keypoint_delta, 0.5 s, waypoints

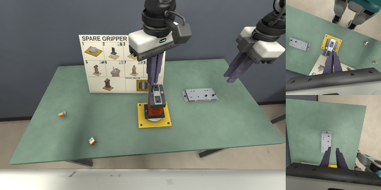R 351 346 338, 0 100 0, 0 0 -100, 22. L 34 298 277, 1 100 0, -84 0 -53, 4. Base. Head 0 54. Camera 1358, 0 81 58, 100 0 0

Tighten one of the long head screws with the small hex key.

R500500500 L499500497512500496484500508 B500500500 E500500
